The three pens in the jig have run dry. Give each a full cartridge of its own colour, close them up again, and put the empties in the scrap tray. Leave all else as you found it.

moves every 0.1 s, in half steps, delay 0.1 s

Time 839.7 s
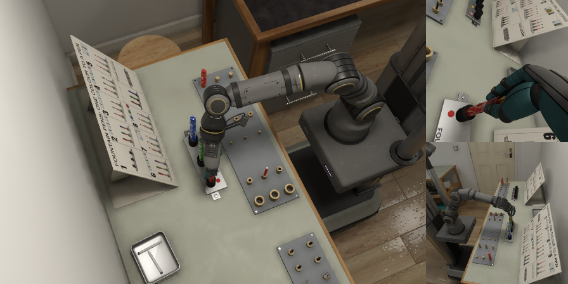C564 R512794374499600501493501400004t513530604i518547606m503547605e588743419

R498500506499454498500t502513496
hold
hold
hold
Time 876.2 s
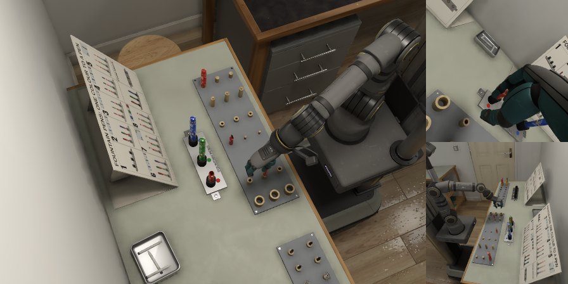C564 R544788372498600500408498462014t513521604i513558605m505537562e625731438

R532548533
R517542520
R509534513
R504522507
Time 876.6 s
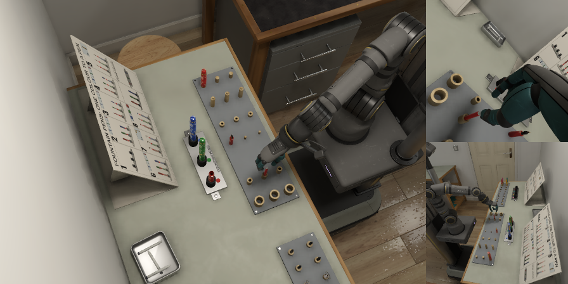C564 R550795378500600501408500462014t513521604i513558605m505537562e629732443

hold
hold
hold
hold
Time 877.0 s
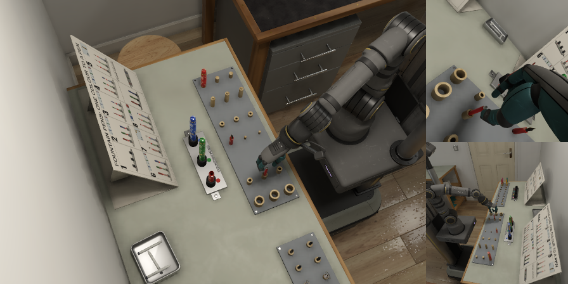C564 R551798379501600501408501462014t513521604i513558605m505537562e630732443

hold
hold
R496500501
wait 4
R498506499t500502500
R498512501t500505499i500496499m500500498
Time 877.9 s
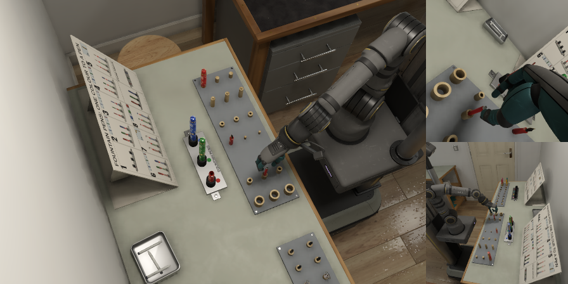C564 R551798379501600501408501462014t513521604i513558605m505537562e629732443

R499522502t500501500i499500500m500499500
R499528504t500504499i500497499m500500499
R499528504m500500498
R499526504t500499500i500501500m500500501
